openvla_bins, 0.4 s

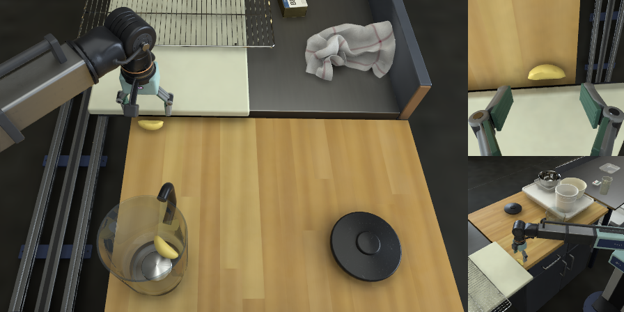R -198 -106 903, -5 50 86, -100 -4 -4, 82. Base. Camera 792, 5 -50 -86

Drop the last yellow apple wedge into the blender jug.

126 143 155 128 128 128 219 128 128 128
